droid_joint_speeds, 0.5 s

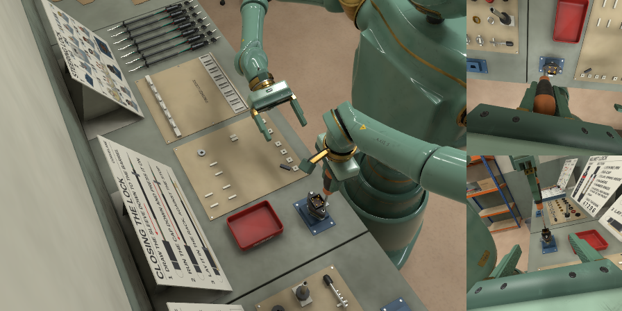R joints 67 64 -77 124 -60 37 -76, 386 -82 996, 2 94 -35, 100 -1 1, 95. L joints 132 32 -117 122 135 -83 95, 387 121 1029, 0 0 -100, -14 -99 0, 29. Torso joints 304. Base. Camera 793 515 1919, -22 -52 -82, -89 45 -5

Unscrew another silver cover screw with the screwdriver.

[0.00, 0.00, 0.00, 0.01, 0.00, 0.00, 0.00, 0.13, 0.26, -0.11, -0.24, -0.01, 0.14, 0.23, 1.05, 1.00, 0.000, 0.000, 0.000, 0.000]
